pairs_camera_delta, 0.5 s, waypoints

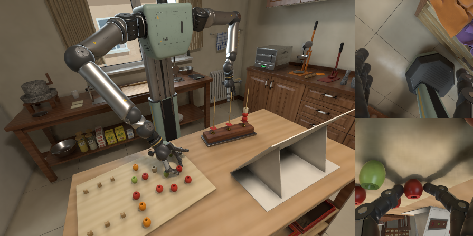R 4 226 734, 59 77 24, 33 -50 80, 29, tips 0 -24 145, 23 99 132, 0 22 147, -23 100 131. L 427 -170 1306, 20 91 38, -45 42 -78, 126, tips 0 76 145, 23 -74 147, 0 -74 147, -23 -74 147. Base. Camera 1431, -9 -86 -50

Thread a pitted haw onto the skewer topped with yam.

R: rotation rx=-0.1 ry=+0.1 rz=+0.0 grip=-19 thumb thumb_x=+0 thumb_y=+6 thumb_z=-1 index index_x=+0 index_y=+0 index_z=+0 middle middle_x=+0 middle_y=-8 middle_z=-2 ring ring_x=+0 ring_y=+0 ring_z=-1 | L: position x=+0 y=+0 z=+0 | base forward=+0 left=+0 turn_left=+0.0
